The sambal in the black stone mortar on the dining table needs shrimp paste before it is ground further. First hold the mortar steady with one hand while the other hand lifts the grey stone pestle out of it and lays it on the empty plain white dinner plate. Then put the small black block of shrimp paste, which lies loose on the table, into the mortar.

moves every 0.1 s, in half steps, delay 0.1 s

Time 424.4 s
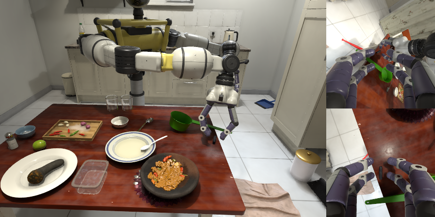C527 R565636453488594468406499533042t530466734i529534734m471533735r471466734e457552479 L595598517483551416451421462040t529532734i529467735m471467734r471533734e638579700

R501534499t500504499i500493498m500492498r500507498
R501528499t500501500i500499500m500498500r500501500
R500524500t500505499i500494499m500494499r500506499
R499514501t500507498i500491497m500491497r500509497
Rt500499500i500500501m500499500r500500501
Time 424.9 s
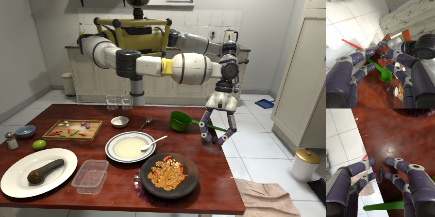C527 R565644453488594468406500533028t530472733i529526733m471525733r471473733e458556480 L595598517483551416451421462040t529532734i529467735m471467734r471533734e638579700

Rt500501500i500497500m500497500r500502500
Rt500504499i500494498m500494498r500506498
Rt500507498i500490496m500491497r500509497
Rt500505499i500493498m500494498r500507498
Rt500495503i500509504m500510504r500492504
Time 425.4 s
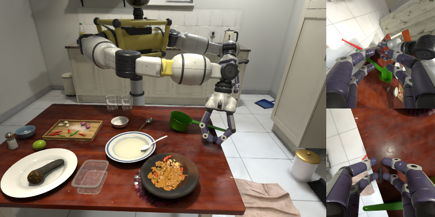C527 R565644453489594468406500533012t530479732i529517730m471518731r471480731e457556479 L595598517483551416451421462040t529532734i529467735m471467734r471533734e638579700

Rm500512504r500490504
Rt500495502m500512504r500490504
Rm500506502r500494502
Rm500503501r500496501
hold
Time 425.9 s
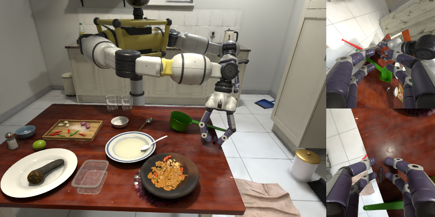C527 R565644453489594468406500533028t530473735i529526735m471528735r471473735e457556479 L595598517483551416451421462040t529532734i529467735m471467734r471533734e638579700

Rm500502500
hold
Rm500501500r500498500
Rr500499500
hold
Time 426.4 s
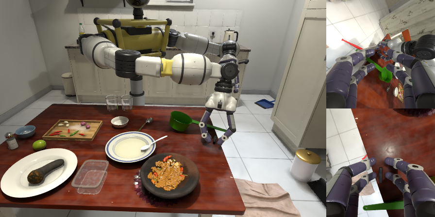C527 R565644453489594468406500533028t530473735i529526735m471529735r471472735e457556479 L595598517483551416451421462040t529532734i529467735m471467734r471533734e638579700

Rm500499500
hold
hold
Rm500499500r500501500
Rm500498500
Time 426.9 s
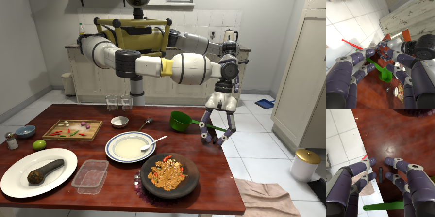C527 R565644453489594468406500533028t530473735i529526735m471528735r471472735e457556479 L595598517483551416451421462040t529532734i529467735m471467734r471533734e638579700

hold
hold
Rr500501500
hold
hold
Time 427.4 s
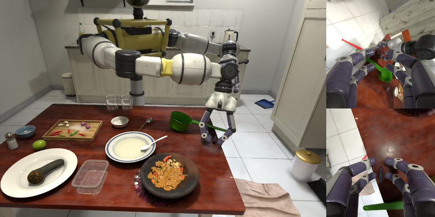C527 R565644453489594468406500533028t530473735i529526735m471527735r471472735e457556479 L595598517483551416451421462040t529532734i529467735m471467734r471533734e638579700

Rr500501500
Rr500502500
hold
hold
hold
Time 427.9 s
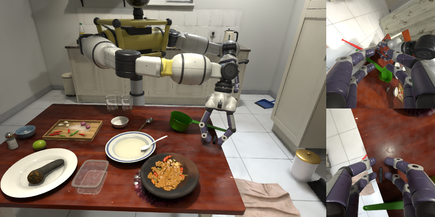C527 R565644453489594468406500533028t530473735i529526735m471527735r471474735e457556479 L595598517483551416451421462040t529532734i529467735m471467734r471533734e638579700

hold
hold
hold
Rr500499500
hold
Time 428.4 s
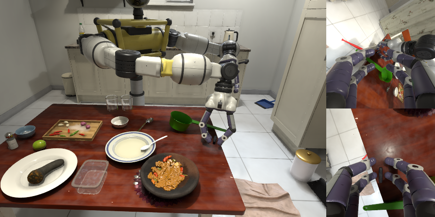C527 R565644453489594468406500533028t530473735i529526735m471527735r471474735e457556479 L595598517483551416451421462040t529532734i529467735m471467734r471533734e638579700

hold
Rm500499499
hold
hold
Rm500501501
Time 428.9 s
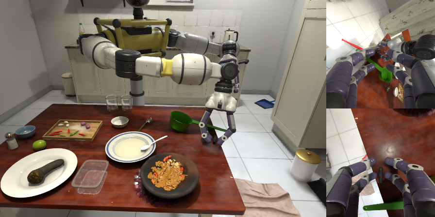C527 R565644453489594468406500533028t530473735i529526735m471526734r471474734e457556479 L595598517483551416451421462040t529532734i529467735m471467734r471533734e638579700

Rm500501501
hold
hold
Rt500505500i500495500m500496500r500504500
hold
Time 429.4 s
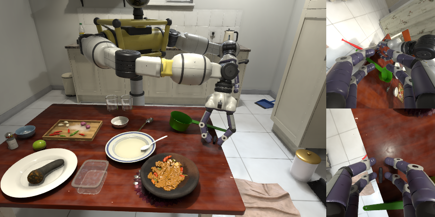C527 R565644453489594468406500533027t530473735i529526735m471526734r471474734e457556479 L595598517483551416451421462040t529532734i529467735m471467734r471533734e638579700

Rt500505500i500494500m500495500r500505500
Rt500505500i500495500m500495500r500504500
Rt500505500i500495500r500504500
Rt500505500i500494500m500495500r500504500
Rt500505500i500494500m500495500r500504500
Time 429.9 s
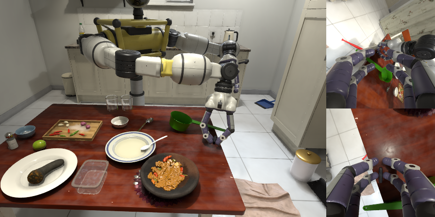C527 R565644453489594468406500533010t530483735i529518735m471519734r471480734e457556479 L595598517483551416451421462040t529532734i529467735m471467734r471533734e638579700

Rt500505500i500494500m500501500r500499500
Rt500505500i500494500m500501500r500499500
Rt500501499i500498499m500498499r500502499
Rt500502498i500496497m500493498r500506498
Ri500497498m500494499
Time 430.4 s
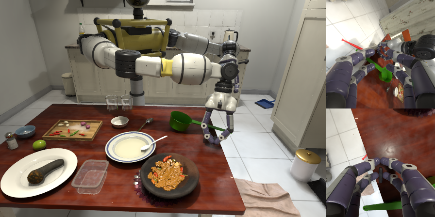C527 R565644453489594468406500533000t530488734i529511735m471519734r471480734e457556479 L595598517483551416451421462040t529532734i529467735m471467734r471533734e638579700

Rt500505498i500493497m500490497r500510497
Rt500501500i500498499m500496499r500505499
hold
hold
R501500499
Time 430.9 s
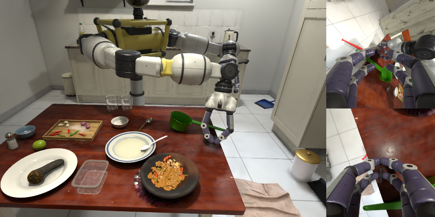C527 R565644453489594468406500533000t530488734i529511734m471517734r471481734e457556479 L595598517483551416451421462040t529532734i529467735m471467734r471533734e638579700

R497484494
R493464490
R490444488m500495498
R485438483
R477432472
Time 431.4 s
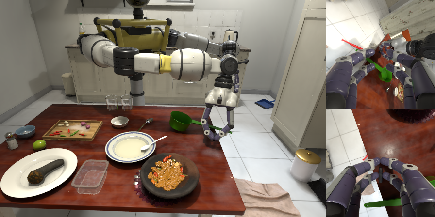C527 R563635451489594468406500533000t530488734i529511734m471518735r471481735e455553478 L595598517483551416451421462040t529532734i529467735m471467734r471533734e638579700

R465432461
R453442445
R443456432
R434472424
R431482421
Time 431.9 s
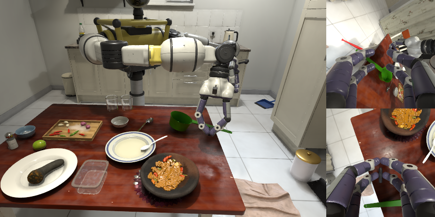C527 R552621437489594467406501533000t530488734i529511734m471518735r471481735e445544471 L595598517483551416451421462040t529532734i529467735m471467734r471533734e638579700

R430492420
R430496417
R429498418
R430496420
R433496423
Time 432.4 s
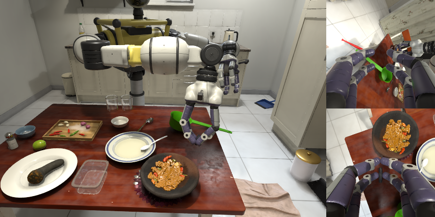C527 R533619416489594468406500533000t530488734i529511734m471518735r471481735e428543462 L595598517483551416451421462040t529532734i529467735m471467734r471533734e638579700

R433496423
R439500428
R440502432
R447510439
R450516442
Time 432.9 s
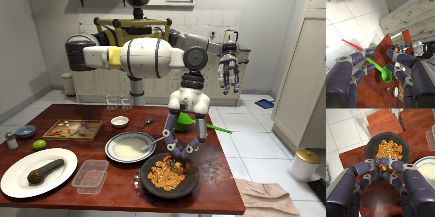C527 R516618396489594468406500533000t530488734i529511734m471518735r471481735e414543457 L595598517483551416451421462040t529532734i529467735m471467734r471533734e638579700

R458524452
R464530460
R472536468
R481536476
R485536483
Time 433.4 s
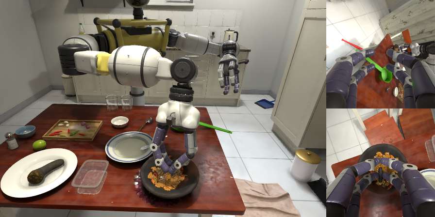C527 R507626385489594469406500533000t530488734i529511734m471518735r471481735e407547455 L595598517483551416451421462040t529532734i529467735m471467734r471533734e638579700

R490534488
R491528492
R493518493
R497508497
R499504499t500505498i500493497m500491496r500509496
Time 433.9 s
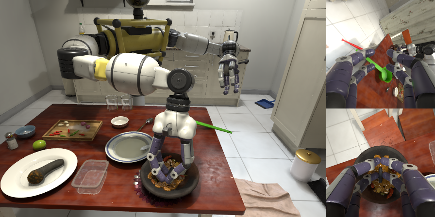C527 R504633382488594468406500533000t530488734i529511734m471518735r471481735e405550454 L595598517483551416451421462040t529532734i529467735m471467734r471533734e638579700

Rt500508497i500488495m500486495r500514495
Rm500486495r500514495
Rt500507497r500514495
hold
hold
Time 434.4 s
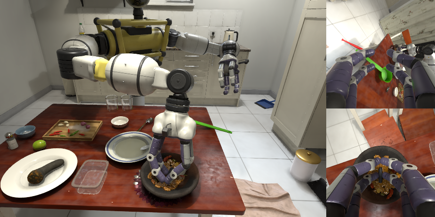C527 R504633382489594468406500533000t530489734i529510733m471517734r471481734e405551454 L595598517483551416451421462040t529532734i529467735m471467734r471533734e638579700

hold
hold
hold
hold
hold
